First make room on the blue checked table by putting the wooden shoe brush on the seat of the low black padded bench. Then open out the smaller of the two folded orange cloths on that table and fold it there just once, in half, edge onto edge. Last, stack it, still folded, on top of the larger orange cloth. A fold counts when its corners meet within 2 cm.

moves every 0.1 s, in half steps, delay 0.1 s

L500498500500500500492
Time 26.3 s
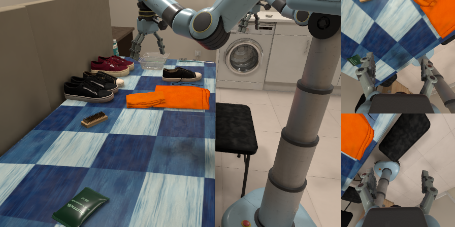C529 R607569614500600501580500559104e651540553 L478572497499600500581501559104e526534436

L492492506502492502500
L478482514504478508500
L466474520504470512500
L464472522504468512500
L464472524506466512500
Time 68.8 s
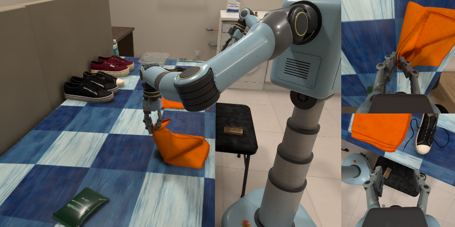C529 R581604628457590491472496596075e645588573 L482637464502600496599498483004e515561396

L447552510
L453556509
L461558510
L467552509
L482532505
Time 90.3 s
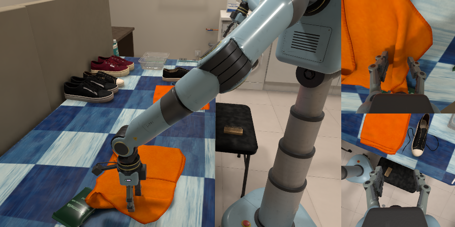C529 R582582628458590492472496596075e645565572 L470655392500600500499500400055e528544384

L502516500500500500531
hold
hold
hold
hold
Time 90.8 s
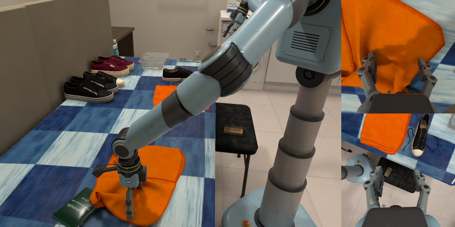C529 R581582628458590492472496596075e645565572 L470657392500600501499501400099e528546384

hold
L504506487498496498500
L509506477498492498500
L512506470498488498500
L512506470498488500500
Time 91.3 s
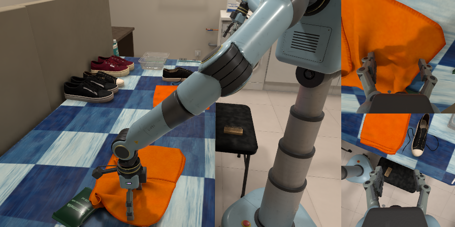C529 R582582628458590492473496596075e645565572 L471657390500600501501501400100e529545384

L512506470498488500500
L510506472498490498500
L507504481
hold
hold
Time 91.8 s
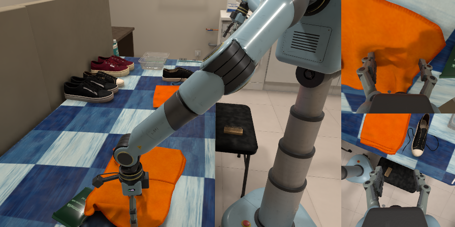C529 R581582628458590492472496596075e645565572 L473657384500600501510501401100e529544383

hold
hold
L504506497500498500500
hold
L504494497499500496500
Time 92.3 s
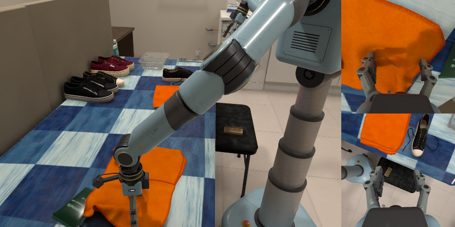C529 R581582628458590492472496596075e645565572 L473657384500600501510501401101e529543382

L503468495499500490500
L509450509498498484500
L526450539497492480500
L542470567497486480500
L551494586496482484500
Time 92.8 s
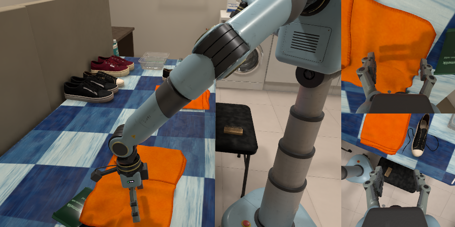C529 R581582628458590492472496596075e645565572 L474650385507600500512499401101e524533383

L552510594494480489500
L547510600495480495500
L537504604496480501500
L527496605497480505500
L519490606497478510500
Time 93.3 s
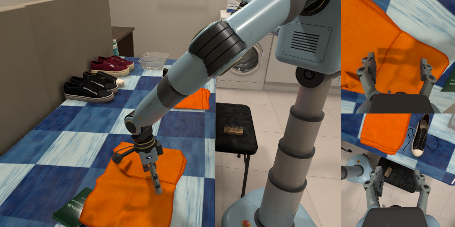C529 R581582628458590492472496596075e645565572 L486650409517599497528493404101e523535384

L511484605500476516500
L506484598503478518500
L502494581504482516500
L500510557504486512500
L500528530503492508500
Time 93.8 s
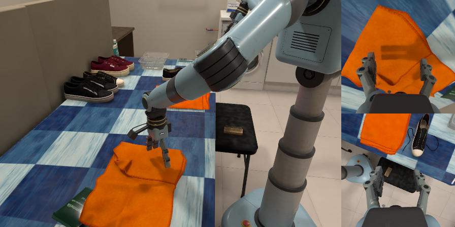C529 R581582628458590492472496596075e645565572 L490647438504600499548497413101e527545385

L502540512
L502544502
L500538502
L502520500
L502506500
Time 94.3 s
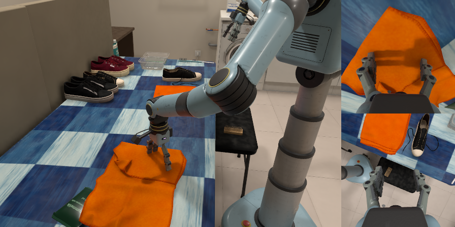C529 R581582628458590492473496596075e645565572 L490657442501600500552500414101e535560389

hold
hold
L522504509
L543504520
L554504526
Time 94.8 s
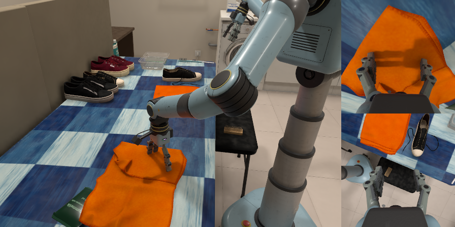C529 R581582628458590492472496596075e645565572 L490657442500600500552500414101e536561389

L559504528
L559504528500500498500
L559504530
L557504528
L552502525
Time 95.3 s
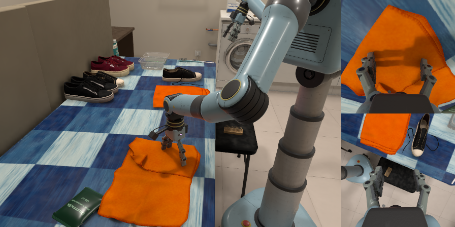C529 R581582628458590492472496596075e645565572 L505657450500600500551500414101e543566389

L533502516
hold
hold
hold
L504478497
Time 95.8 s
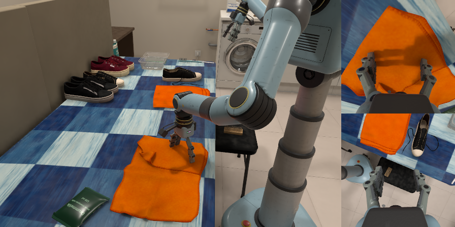C529 R581582628458590492472496596075e645565572 L512657454500600500552500414101e548570389

L500452498
L487430496500498500500
L469424492500496500500
L442444488500492498500
L417472486500488498500
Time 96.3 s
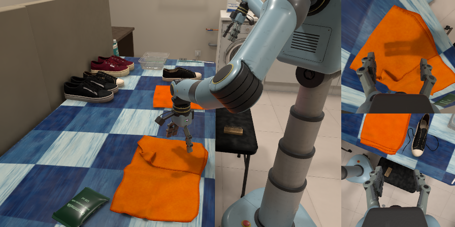C529 R581582628458590492472496596075e645565572 L508642453499600501553501415101e536556385

L403490484500484498500
L400494482500484500500
L403494484500486500500
L405494483500486500500
L419496487500488502500
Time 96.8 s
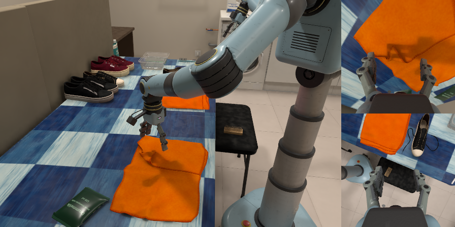C529 R581582628458590492473496596075e645565572 L482640449501600500564499423101e525549390

L438498489500492502500
L465500493498496502500
hold
hold
L502498500
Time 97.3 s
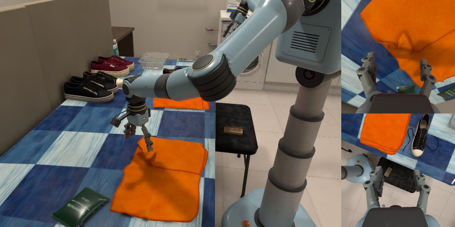C529 R581582628458590492472496596075e645565572 L471640447501600500568499427101e524554395

L504500501500498500460
L517514508500494500460
L532528514500490500460
L541536516500488500460
L541538516500488500467
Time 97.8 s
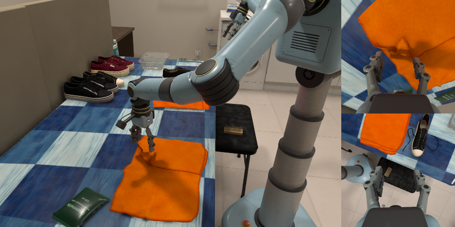C529 R581582628458590492472496596075e645565572 L475643449501600500572499430067e526556395

L530536512500492500500
L515532506500496500500
L504530501
L502528502
L502518500
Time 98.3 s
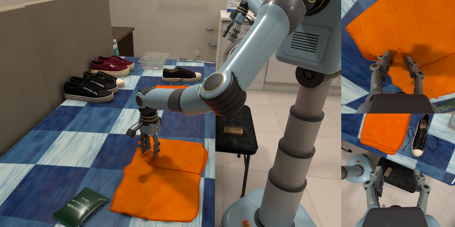C529 R581582628458590492472496596075e645565572 L481652451501600500575499434041e532566398

hold
hold
L500500500500500500490
L500500500500500500490
L500500500500500500490
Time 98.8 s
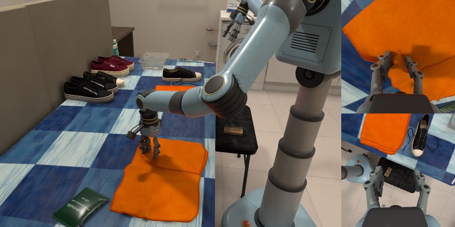C529 R581582628458590492472496596075e645565572 L481654451501600500575500434038e533567399

L500500500500500500490
L500500500500500500490
L502500500500500500490
L502500500500500500491
L500500498500500500494
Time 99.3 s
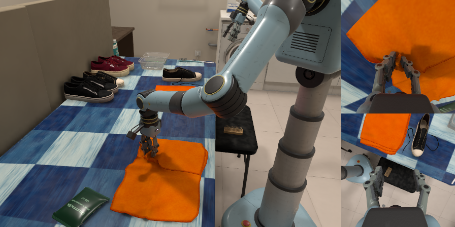C529 R581582628458590492472496596075e645565572 L481654451501600500575500434009e533567399

hold
L500498500500500500495
hold
hold
hold
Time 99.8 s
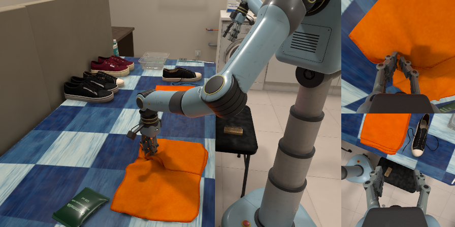C529 R581582628458590492472496596075e645565572 L481654451501600500575500434003e533567399

hold
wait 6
L511476506500496500500
L522452513500492500500
L533432521500488500500
L542424528500480498500
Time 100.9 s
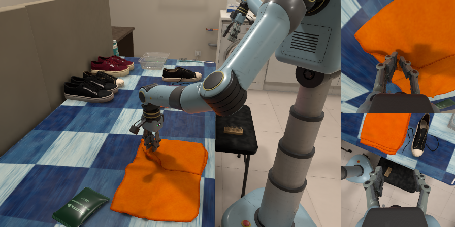C529 R581582628458590492472496596075e645565572 L484648453500600500578500437003e532564396

L546422536500474498500
L548424540500470498500
L545428544500466498500
L542434551500464498500
L533442558500464498500
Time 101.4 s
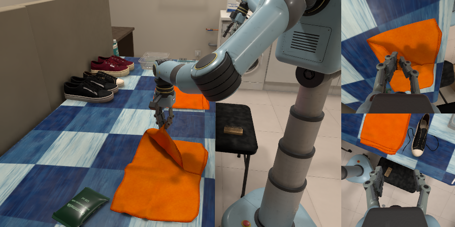C529 R581582628458590492472496596075e645565572 L495628463500600500591500459003e526552392

L526452565500464498500
L519464572500464498500
L513476579500464500500
L507494588502466500500
L502510595502468500500
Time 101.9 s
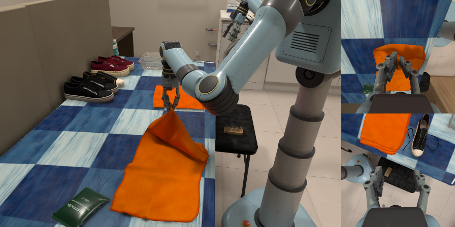C529 R581582628458590492473496596075e645565572 L500618481501600501600499490003e530570406

L498522597502468500500
L494528596502468502500
L487536591502470502500
L480542586500470502500
L473550579500472502500
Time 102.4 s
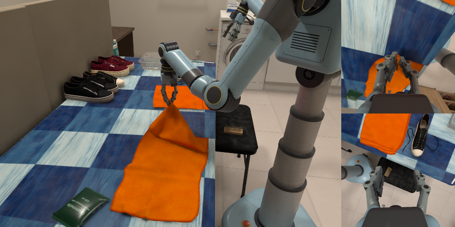C529 R581582628458590492473496596075e645565572 L498626506501600502598498518003e541587438

L468554573498474502500
L466558570498474502500
L465560568498474502500
L463562564500476502500
L460560560500480502500
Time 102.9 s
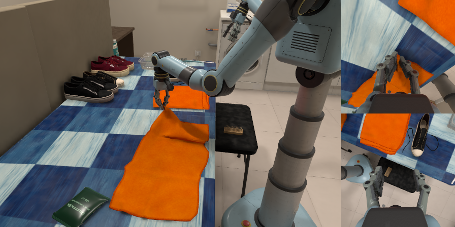C529 R581582628458590492473496596075e645565572 L490640522501600500592499539003e542585463

L463554552500484502500
L470542541501488504500
L483524523
hold
hold
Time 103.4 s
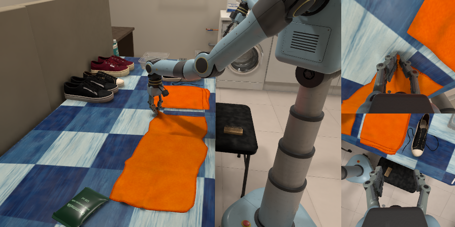C529 R581582628458590492473496596075e645565572 L482653534500600500587500550003e536574480

hold
hold
L498498502
L489498510502500502500
L478500517505500503500
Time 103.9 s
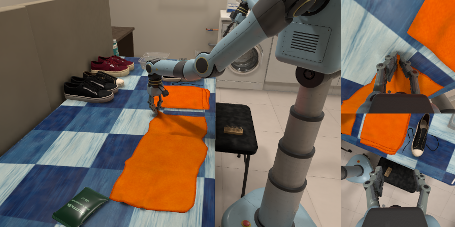C529 R581582628458590492472496596075e645565572 L481653534500600500587500550003e536574480

L471500522505500505500
L471500524505498505500
L482498515
L495498505
L500498500500500502500
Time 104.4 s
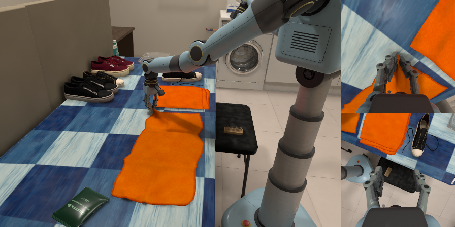C529 R581582628458590492473496596075e645565572 L476653539497600503586501551003e531565487

hold
hold
L500500500500500500533
hold
hold
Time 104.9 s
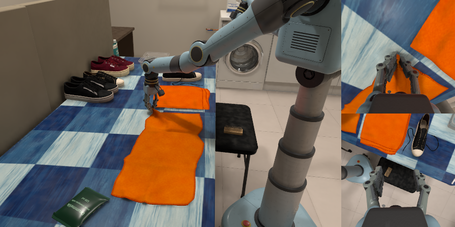C529 R581582628458590492472496596075e645565572 L476653539496600503586501550007e531565487

hold
hold
hold
L500494498
L500474498
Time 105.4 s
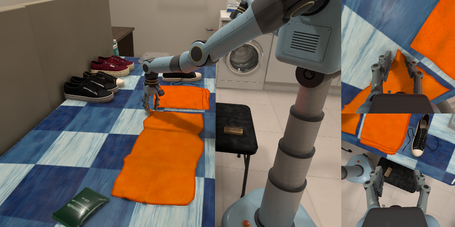C529 R581582628458590492472496596075e645565572 L476653539496600503586501550036e531565487

L504452499
L525446503502492498500
L547456503501484496500
L572482506499476492500
L588504507499468490500
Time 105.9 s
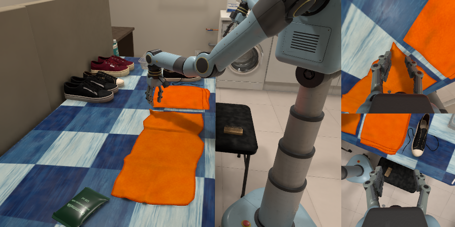C529 R581582628458590492472496596075e645565572 L482642540497600504582500557036e536574480

L596514506501466490500
L593512503501466490500
L591508499501464490500
L589506497501464490500
L586504494499466490500
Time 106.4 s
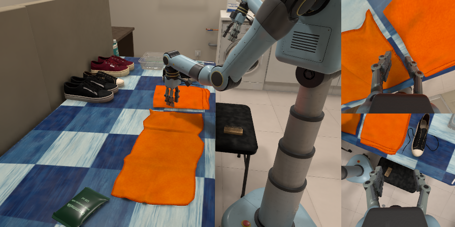C529 R581582628458590492472496596075e645565572 L505644541504600505560494580036e550584476

L583500490498466488500
L581496486498466488500
L579494485498466488500
L574492483498466488500
L570490482496466488500
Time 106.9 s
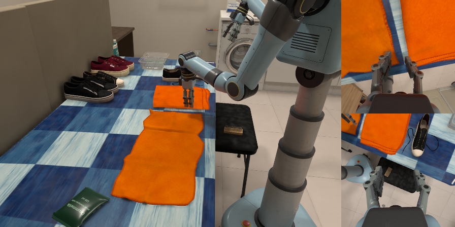C529 R581582628458590492472496596075e645565572 L524644538510599506535490593036e565591470

L564490481497468490500
L558490483497472490500
L535494489497484494500
L514498496
hold
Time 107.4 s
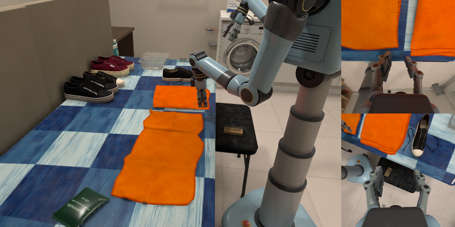C529 R581582628458590492472496596075e645565572 L539641534515598508510491599036e577594466

hold
L494520501494494499495
L488540502486488500500
L488550500484486502500
L490544499487488506500
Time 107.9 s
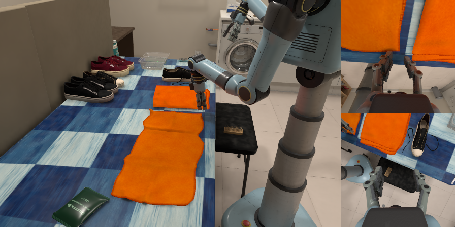C529 R581582628458590492473496596075e645565572 L538647535516599502504497600031e575593468

L496538499491494507500
L498532500497498508500
L498520500
L500506500500500502500
hold
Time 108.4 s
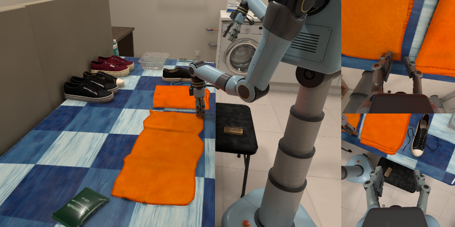C529 R581582628458590492472496596075e645565572 L537655535511599497500503600031e575592471

hold
L500504498500500500469
hold
hold
hold
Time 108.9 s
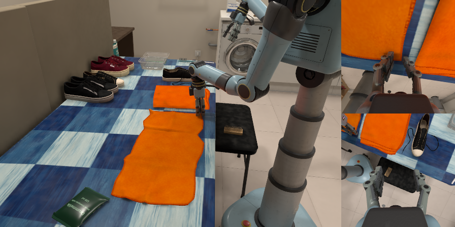C529 R581582628458590492472496596075e645565572 L537655534510599496500504600018e575592471

hold
L502502500
hold
hold
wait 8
L510480499505500493500
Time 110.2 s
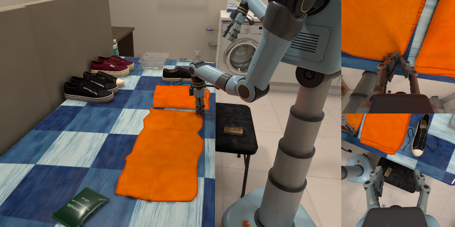C529 R581582628458590492472496596075e645565572 L537655535510599497500503600000e575592471

L518458499508500489500
L518446499510502486500
L518450499510502486500
L512468500507500491500
hold
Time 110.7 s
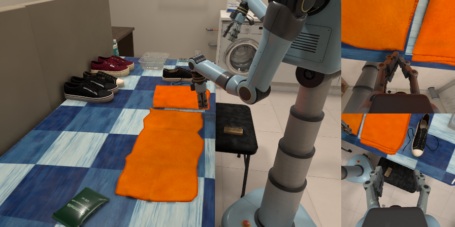C529 R581582628458590492472496596075e645565572 L540647535517598503501497600000e576593468

hold
L500498500
hold
hold
L484514498497504507525
L469530498496508515500
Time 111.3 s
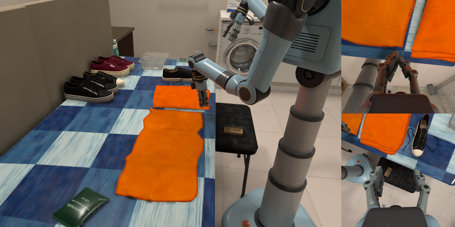C529 R581582628458590492472496596075e645565572 L541644535520598504500496600000e575593468

L467536497494510517500
L475536497494508515500
L486534498496504513500
L494532499497502508500
L500520498499500504500
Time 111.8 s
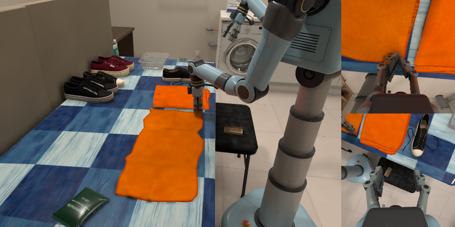C529 R581582628458590492473496596075e645565572 L534653534508600499507501600000e574593470

hold
hold
hold
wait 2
L502502500500500500490
L502502500500500500490
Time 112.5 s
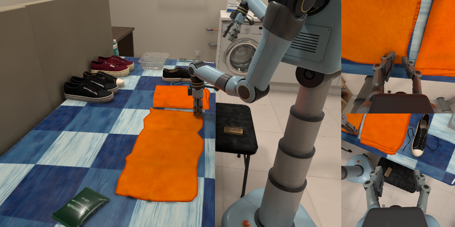C529 R581582628458590492472496596075e645565572 L534655534506600498507501600023e575593470

L502502498500500500490
hold
hold
hold
L502502500500500498491
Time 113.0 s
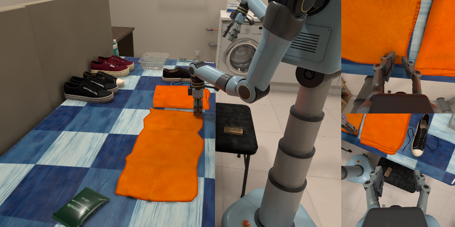C529 R581582628458590492472496596075e645565572 L534655534506600498507501600017e575593470

L502504500500500498492
L502504498500500500495
L502502498
hold
hold
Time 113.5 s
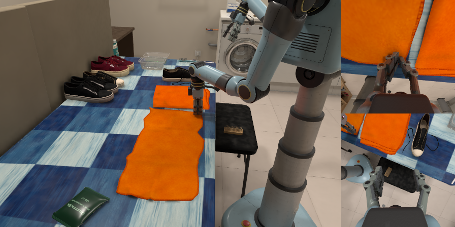C529 R581582628458590492472496596075e645565572 L534655534505600498507502600000e575593470

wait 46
L502480500
L502462500
L500470500
L500490498
L500498498
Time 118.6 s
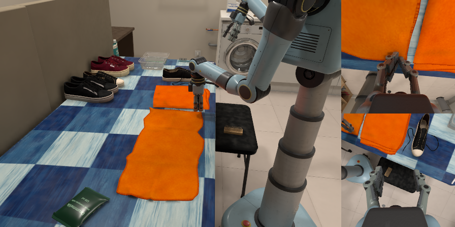C529 R581582628458590492472496596075e645565572 L534650534506600498507501600000e576593470

hold
L502498500500500500538
hold
L500500500
hold
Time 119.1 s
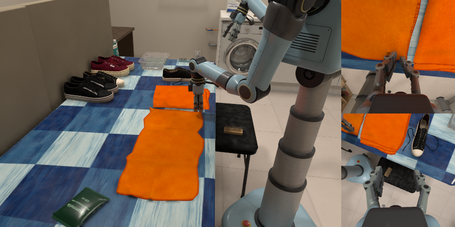C529 R581582628458590492472496596075e645565572 L534650534506600498507501600015e576593470

hold
hold
hold
L500508500
L500516500
L498518500
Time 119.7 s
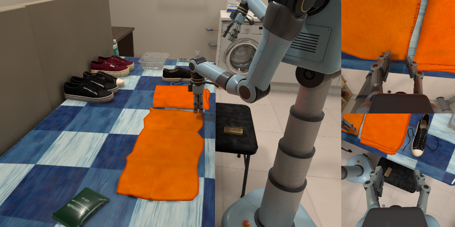C529 R581582628458590492472496596075e645565572 L534650534506600498507501600038e576593470

L498518502
L498518502
L500516502
L500510500
hold
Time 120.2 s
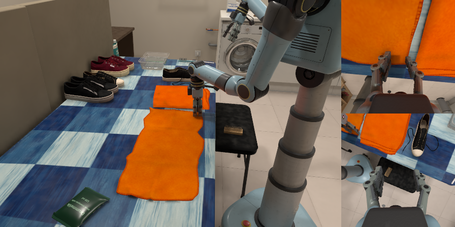C529 R581582628458590492472496596075e645565572 L534655535505600498507502600038e575592471

hold
L502508500500500498490
L502508500500500498490
L502510498502500498490
L502510498502500498490
